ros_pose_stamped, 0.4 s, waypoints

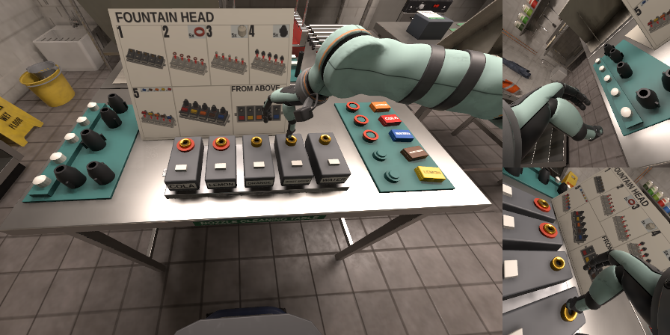R 568 -91 100, 0 0 -100, 81 59 1, 59, tips 13 3 104, 18 75 106, 4 75 105. L 463 483 142, 0 0 -100, -96 -26 0, 42, tips 12 -12 104, 18 -67 105, 4 -67 105. Base. Head -3 37. Camera 226 -4 405, 59 -5 -81, -6 -100 2
right_pose: {position: {x: 0.5679, y: -0.0913, z: 0.1005}, orientation: {x: 0.455, y: 0.891, z: 0.002, w: 0.002}}
right_gripper: {position: 0.0589}
right_thumb: {thumb_x: 0.0125, thumb_y: 0.0034, thumb_z: 0.1043}
right_index: {index_x: 0.0182, index_y: 0.0747, index_z: 0.1056}
right_middle: {middle_x: 0.0036, middle_y: 0.0751, middle_z: 0.1050}
left_pose: {position: {x: 0.4625, y: 0.4827, z: 0.1421}, orientation: {x: -0.795, y: 0.607, z: -0.002, w: 0.000}}
left_gripper: {position: 0.0423}
left_thumb: {thumb_x: 0.0123, thumb_y: -0.0122, thumb_z: 0.1040}
left_index: {index_x: 0.0177, index_y: -0.0669, index_z: 0.1052}
left_middle: {middle_x: 0.0035, middle_y: -0.0671, middle_z: 0.1048}
base: {forward: 0.0000, left: 0.0000, turn_left: 0.000}
head: {pan: -0.059, tilt: 0.648}

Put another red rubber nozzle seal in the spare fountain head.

right_pose: {position: {x: 0.5878, y: -0.2366, z: 0.0934}, orientation: {x: 0.455, y: 0.891, z: 0.000, w: 0.001}}
right_gripper: {position: 0.0585}
right_thumb: {thumb_x: 0.0126, thumb_y: 0.0034, thumb_z: 0.1043}
right_index: {index_x: 0.0182, index_y: 0.0749, index_z: 0.1056}
right_middle: {middle_x: 0.0030, middle_y: 0.0748, middle_z: 0.1055}
left_pose: {position: {x: 0.4623, y: 0.4826, z: 0.1421}, orientation: {x: -0.795, y: 0.607, z: -0.001, w: 0.001}}
left_thumb: {thumb_x: 0.0122, thumb_y: -0.0119, thumb_z: 0.1040}
left_index: {index_x: 0.0177, index_y: -0.0671, index_z: 0.1052}
